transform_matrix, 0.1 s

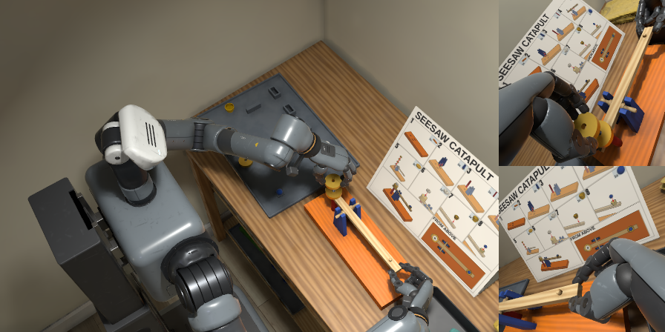R 509 -336 113, 2 93 -37, 97 -11 -23, 7, tips 17 29 123, 25 58 125, 6 45 63, -14 43 56. L 506 -62 186, 0 0 -100, -82 57 0, 36, tips 17 -19 123, 26 -71 125, 6 -72 124, -14 -42 56. Camera -1 -751 1562, 21 52 -83, 85 -52 -11
right matrix: 0.249 0.968 0.016 0.509 0.357 -0.107 0.928 -0.336 0.900 -0.225 -0.372 0.113; gripper: 0.007; thumb: 0.017 0.029 0.123; index: 0.025 0.058 0.125; middle: 0.006 0.045 0.063; ring: -0.014 0.043 0.056
left matrix: -0.570 -0.821 -0.001 0.506 -0.821 0.570 0.001 -0.062 0.000 0.002 -1.000 0.186; gripper: 0.036; thumb: 0.017 -0.019 0.123; index: 0.026 -0.071 0.125; middle: 0.006 -0.072 0.124; ring: -0.014 -0.042 0.056

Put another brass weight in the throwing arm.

right matrix: 0.249 0.968 0.014 0.509 0.357 -0.106 0.928 -0.335 0.900 -0.226 -0.372 0.113; gripper: 0.000; thumb: 0.021 0.045 0.118; index: 0.024 0.043 0.119; ring: -0.013 0.043 0.056
left matrix: -0.570 -0.821 0.000 0.506 -0.821 0.570 -0.001 -0.063 0.001 -0.001 -1.000 0.184; gripper: 0.021; thumb: 0.018 -0.034 0.120; index: 0.026 -0.064 0.124; middle: 0.006 -0.063 0.122; ring: -0.013 -0.042 0.056
